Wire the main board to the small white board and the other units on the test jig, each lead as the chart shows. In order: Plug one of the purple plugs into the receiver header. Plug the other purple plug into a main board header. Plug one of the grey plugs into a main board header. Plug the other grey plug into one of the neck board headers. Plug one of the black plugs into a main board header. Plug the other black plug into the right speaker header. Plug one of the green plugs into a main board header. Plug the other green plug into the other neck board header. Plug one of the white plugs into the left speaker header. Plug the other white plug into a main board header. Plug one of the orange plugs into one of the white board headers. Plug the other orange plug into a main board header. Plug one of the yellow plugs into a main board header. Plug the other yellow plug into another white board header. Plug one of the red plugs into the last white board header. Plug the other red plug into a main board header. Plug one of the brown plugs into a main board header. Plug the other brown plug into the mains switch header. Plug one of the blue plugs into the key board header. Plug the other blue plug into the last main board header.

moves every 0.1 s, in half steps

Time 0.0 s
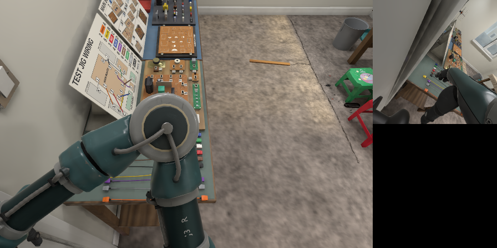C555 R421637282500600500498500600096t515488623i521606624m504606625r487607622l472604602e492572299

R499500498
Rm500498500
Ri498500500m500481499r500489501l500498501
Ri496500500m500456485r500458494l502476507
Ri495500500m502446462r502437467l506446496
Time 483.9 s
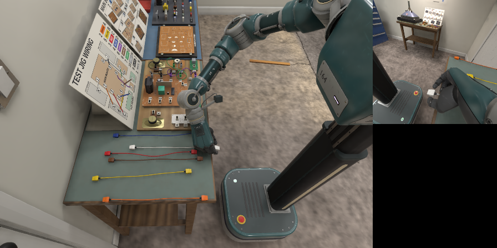C555 R532693357548588501501501400014t515527624i515568626m506544574r490540566l478539560e554622438

R502506499
R502502499
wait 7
R502498499
hold
R502498499
hold
hold
Rt500503500i500495500
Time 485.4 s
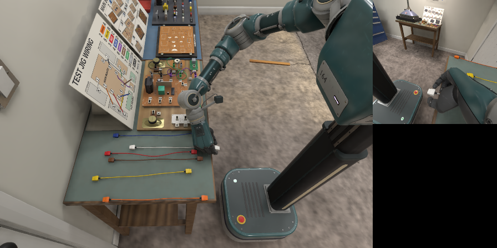C555 R532694357547588501500501400014t515527624i515568626m506544574r490540566l478539560e554622439

Rt500505500i501493500
Rt500505500i501493500
Rt500504500i501493500
Rt500504500i501493500
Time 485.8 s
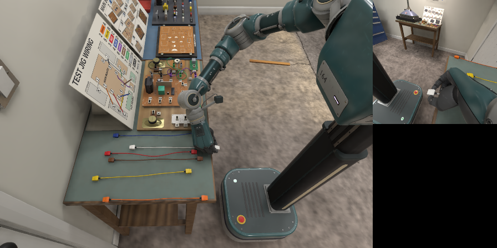C555 R532694357547588501500501400006t515531625i516560626m506544574r490540566l478539560e554622439

Rt500502500i500496499
Rt501506498i501493497m500500499r500500499l501500499
Rt501511496i501490495m500500497r500500497l501501497
Ri502491496
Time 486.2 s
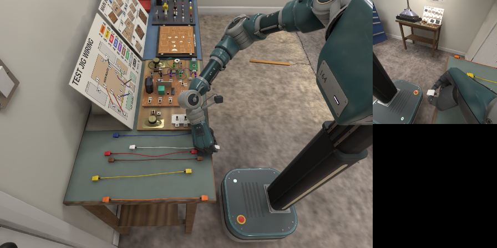C555 R532694357547588501500501400004t515532624i516558625m506544573r490540565l479539558e554622439

Rt501512497i502490497m500500497r500500497l501500497
Rm500500497r500500497l500500498
Rm500500497l500500498
Rm500500497r500500497l500500498
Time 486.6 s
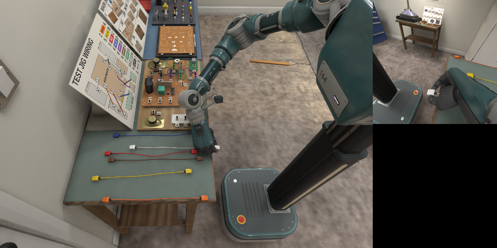C555 R532694357547588501500501400004t515533624i516559626m506544569r491540561l479540555e554622439

Rt501513496i501487495m500500497l500501498
Rt502518494i503481493m500500497r500501497l500501498
Rt502519494m500500497l500501498
Rt502519493i503481493m500500497
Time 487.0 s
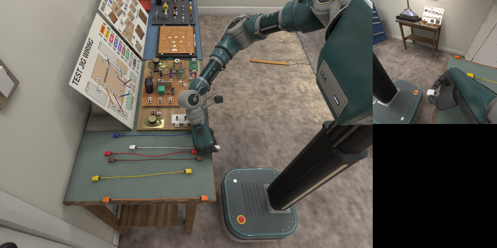C555 R532694357547588501500501400003t515533624i518558626m506544565r491541558l479541552e554622439

Rr499501499l500501499
hold
hold
Rm500501499r500501499
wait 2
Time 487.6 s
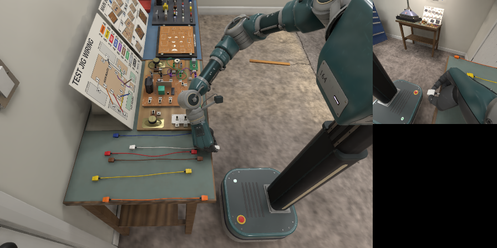C555 R532694357547588501500501400004t515533624i516558626m506545563r490542556l478542551e554622439

R499486498
R496472498500498500500
R491458496498498501500
R486450496499498503500
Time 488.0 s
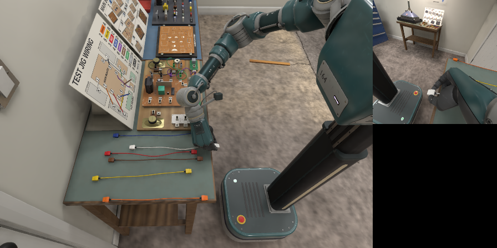C555 R530688357547588501501501400004t515533624i516558626m506545563r490543556l478542551e553620440

R485446497500498504500
R482448497499500505500
R486458496499500505500
R492470498500500504500
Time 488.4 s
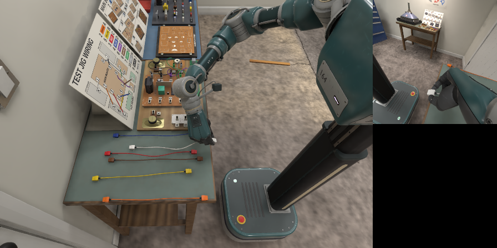C555 R526678356543590501502500400004t515533624i516558626m506545563r490543556l478542551e551616442

R496484498
hold
hold
hold
R502500499
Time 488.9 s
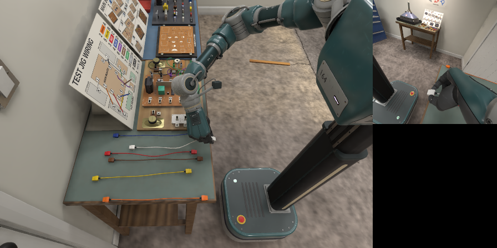C555 R526676356543590501502500400004t515533624i516558626m506545563r490543556l478542551e550615442

R501500502 B500501500
R500500504 B500503500
R501500506 B499505500
R501500509 B499506500
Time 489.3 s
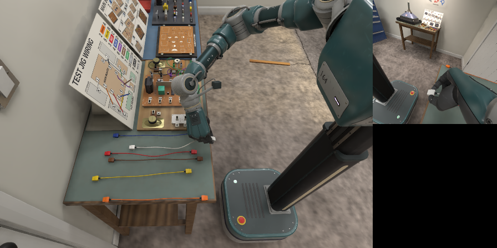C555 R526676356543590501502500400004t515533624i516558626m506545563r490543556l478542551e551615442

R500498512 B499507500
R498498517 B499508500
R499500519 B499510500
R499500519 B498511500
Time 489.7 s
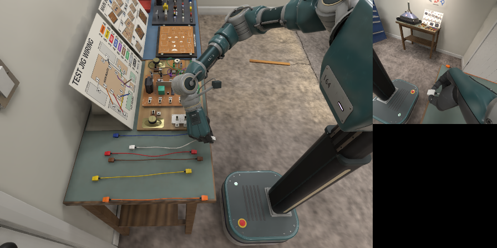C555 R526676357543590501502500400004t515533624i516558626m506545563r490543556l478542551e553614440

R498500520 B498512500
R498500524 B498513500
R497500527 B498513500
R497500527 B498514500
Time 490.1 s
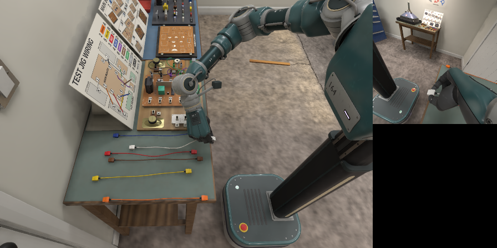C555 R526676357543590501502500400004t515533624i516558626m506545563r490543556l478542551e556612437

R498500529 B498515500
R496498530 B498516500
R495498528t504518494 B498516500
R496500530 B498516500
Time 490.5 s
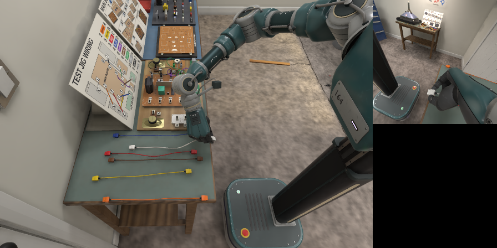C555 R525676357543590501502500400004t516533624i516558626m506545563r490543556l478542551e559610433

R497500532 B498516500
R497500532 B497516500
R495500531 B497517500
R496498530t501519493 B498517500
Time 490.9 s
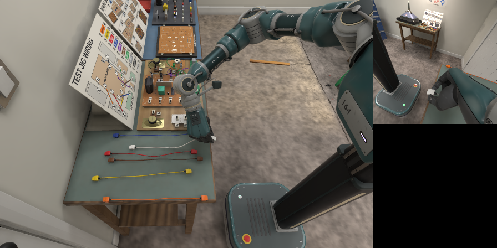C555 R526676357543590501502500400004t517533624i516558626m506545563r490543556l478542551e562608428

R495498528 B498516500
R495500528 B498515500
R497498527 B498514500
R499498526 B498514500
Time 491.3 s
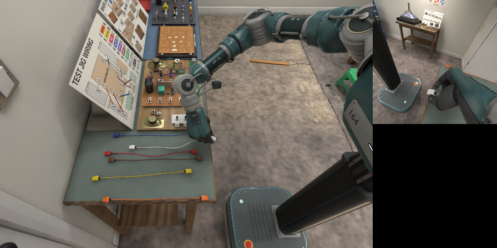C555 R525676356543590501502500400004t516533624i516558626m506545563r490543556l478542551e564607423

R498500524t501518494i504480492 B498513500
R497500523 B498512500
R498498520 B499511500
R498498517 B499510500
